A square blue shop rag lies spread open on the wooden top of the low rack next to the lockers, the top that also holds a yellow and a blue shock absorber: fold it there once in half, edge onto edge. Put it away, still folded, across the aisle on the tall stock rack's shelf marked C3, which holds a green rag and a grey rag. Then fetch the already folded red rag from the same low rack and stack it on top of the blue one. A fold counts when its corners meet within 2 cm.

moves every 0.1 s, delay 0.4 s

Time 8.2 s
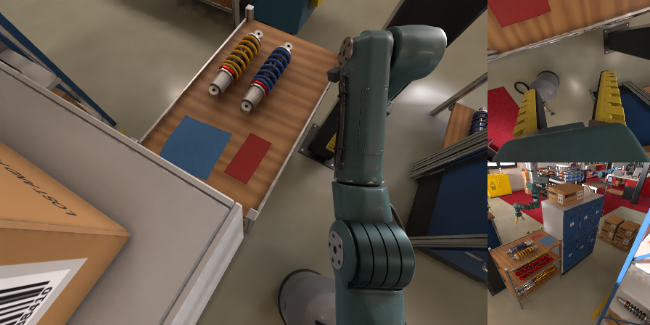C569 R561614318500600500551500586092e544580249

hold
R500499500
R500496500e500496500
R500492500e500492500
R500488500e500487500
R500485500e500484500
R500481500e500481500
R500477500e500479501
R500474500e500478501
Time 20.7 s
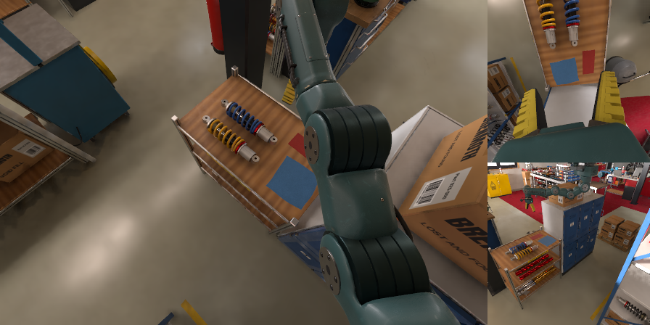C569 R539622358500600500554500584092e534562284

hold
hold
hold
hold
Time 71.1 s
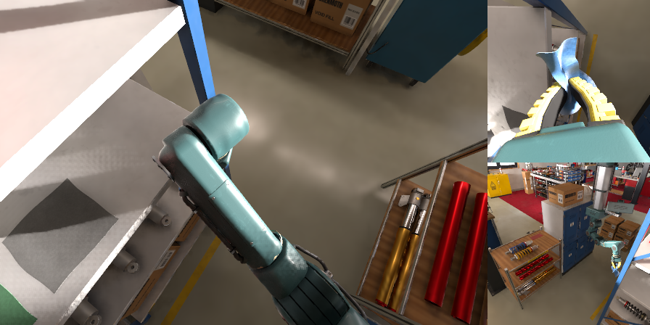C569 R471617296472594517591532473001e525594230

R480501499500509508500
R486500499501506506500
R493499499501503503500
R498500499500501501500
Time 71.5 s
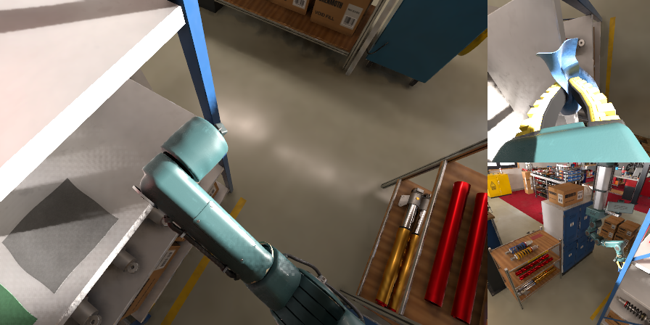C569 R460618295462590523580544459001e524596227

hold
hold
hold
hold
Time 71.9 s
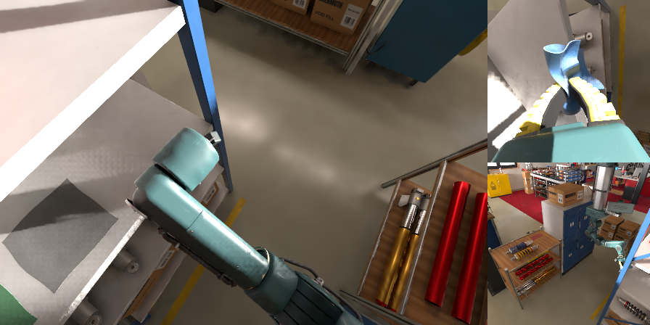C569 R456618294459588525575548454001e524597227

hold
hold
hold
hold
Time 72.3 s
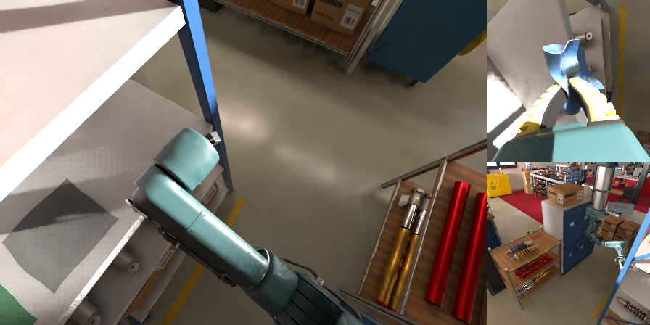C569 R456618294459588525575548454001e524597227

hold
hold
hold
hold
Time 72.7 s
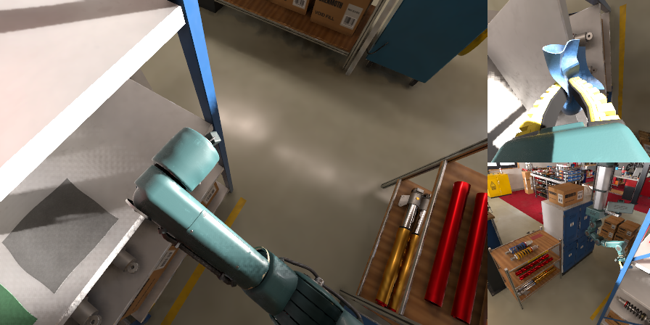C569 R456618294459588525575548454001e524597226

hold
hold
R493502505
R485504511
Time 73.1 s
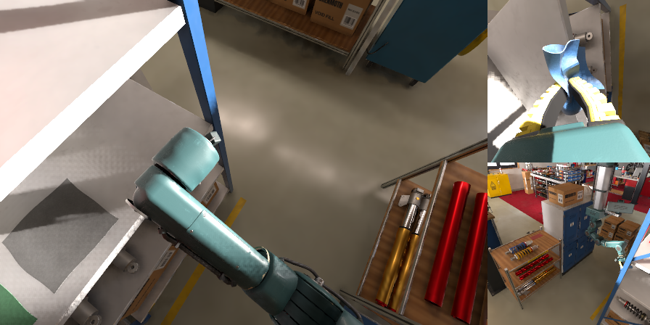C569 R456618294459588525575548454001e524597227

R477504516501500501500
R475505517
R476506516
R479507514500500500500
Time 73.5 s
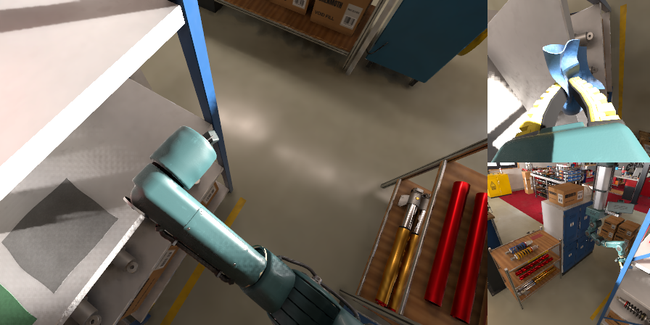C569 R453619296459588525575548454001e521596229

R484509510496500495500
R489510506493500489500
R492509504492500486500
R496510502491500485500
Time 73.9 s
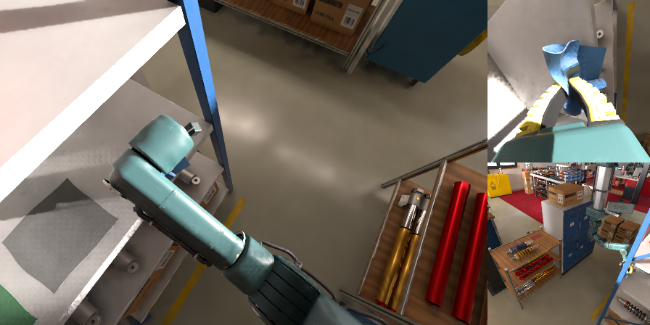C569 R443622303459587525575549455001e514594234

R498510501491500485500
R499508500491500485500
R500507499491500486500
R500506500492500487500
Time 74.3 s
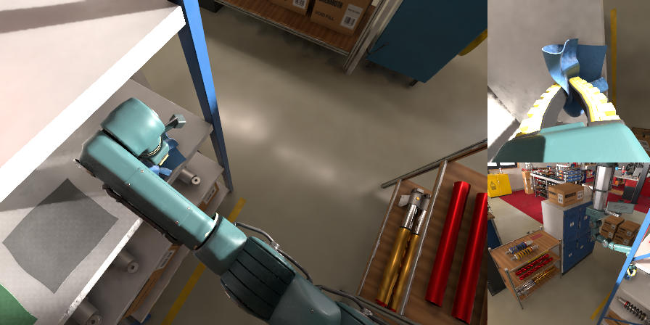C569 R439627305479597512583524450001e502586242

R501509500495500492500
R501510500
R502508499
Re499507500
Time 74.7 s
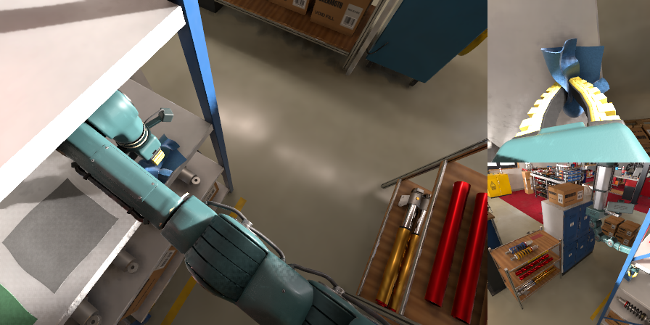C569 R439630305497600501585503448001e491575249

hold
R500501500
hold
hold
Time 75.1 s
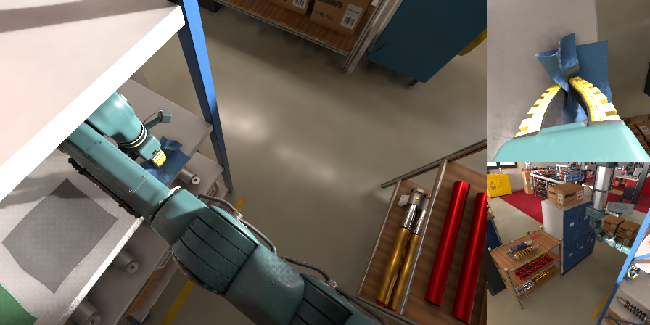C569 R439632305499600500586500448001e490576250

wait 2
R494500503500500499500
R488501506
R485499508
R486500507501501500500
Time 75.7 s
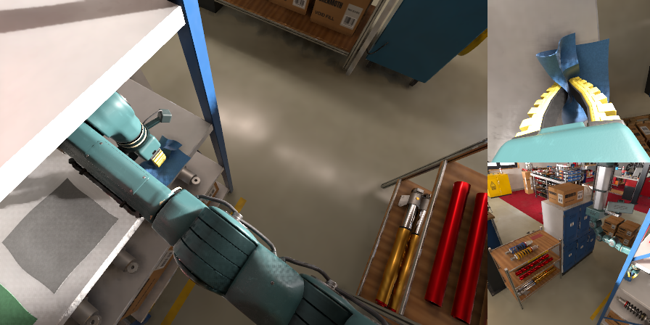C569 R439632305499600500586500448001e490576250

R487501507
R489502505
R495502503
hold
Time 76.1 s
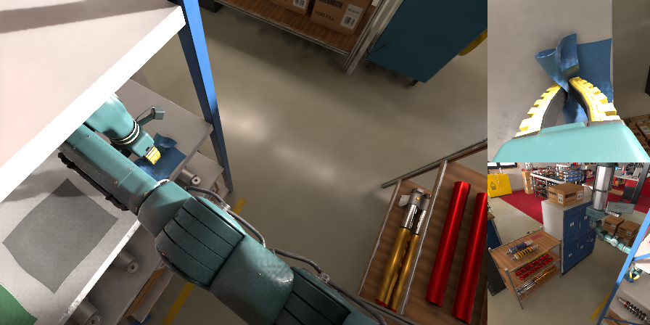C569 R434633308501600500585499448001e484569253

hold
hold
R500501500
hold
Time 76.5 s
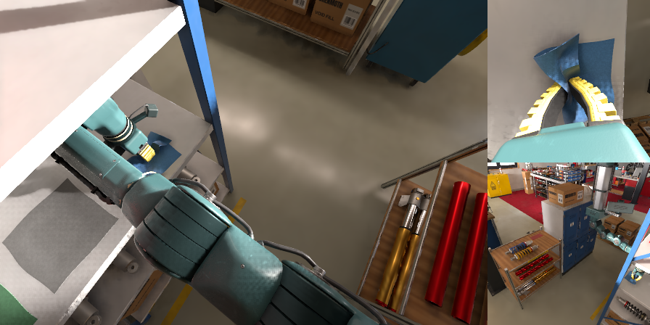C569 R431633309500600500585500448001e482566255

hold
R500502500
hold
R500502500
R500503500
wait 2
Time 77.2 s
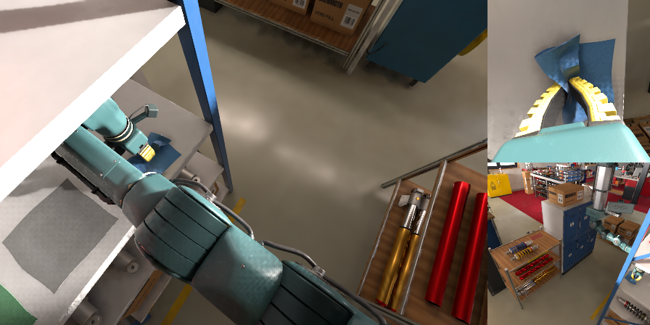C569 R431633309500600501585500448001e482566255

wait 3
R501503498500500500514
R502503497500500500509
R504503496500500499515
R505502497
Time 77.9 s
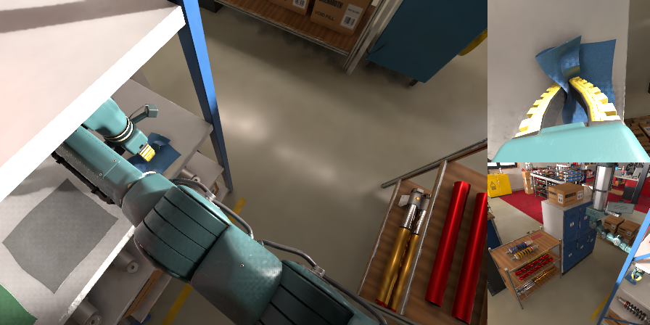C569 R431633309500600501585500448001e482566255

R505502497500500500512
R505503497
R506504496499500500507
R506504497
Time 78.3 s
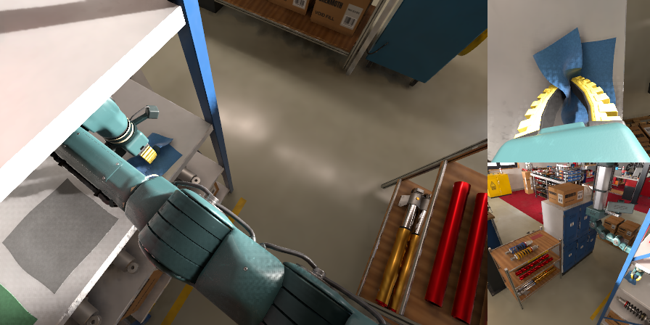C569 R432633309501600501585500448015e483568254

R506504497500500499507
R506504496
R506504495500500500507
R506504496
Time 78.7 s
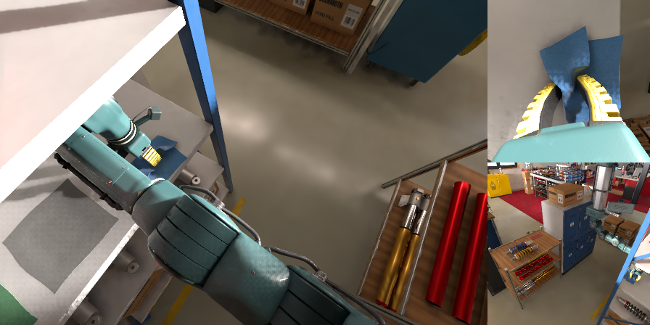C569 R434633308500600501585500448030e485570253

R506505497499500500507
R505505496
R505504496
hold
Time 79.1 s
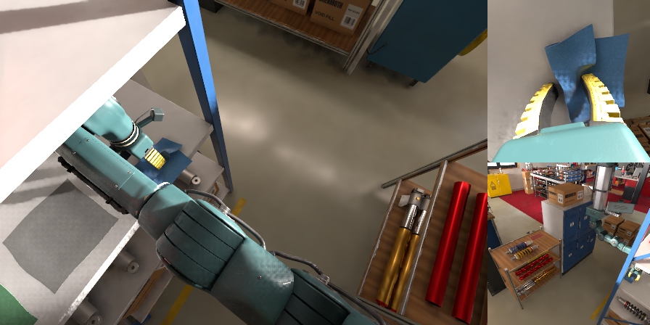C569 R435633307500600501585501448046e487572251

hold
hold
hold
hold
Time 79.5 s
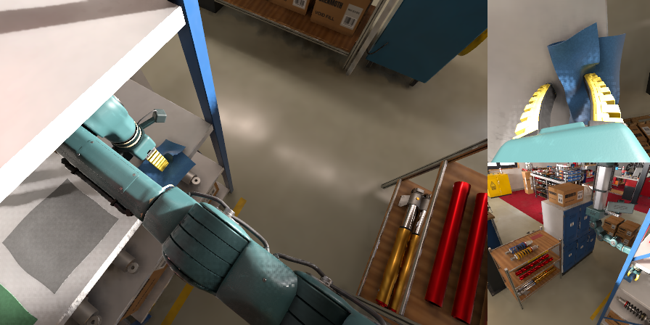C569 R437633306500600500585500448053e488573251

R500504500
R497504501501500501500
R493503504502500503500
R488502508503500505500
R484502511504500506500
R482501513504500507500
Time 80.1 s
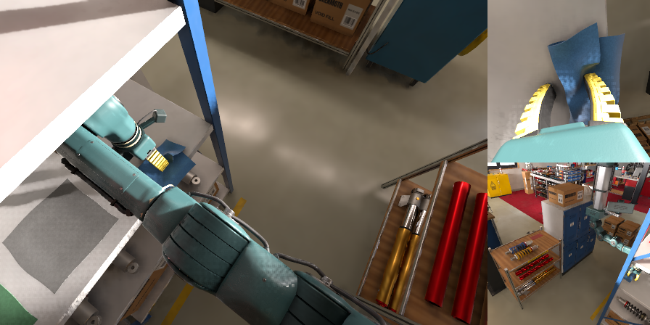C569 R436633306500600500585500448054e487573251

R481501513504500507500
R482502513505500507500
R485502510504500506500
R490502507503500505500
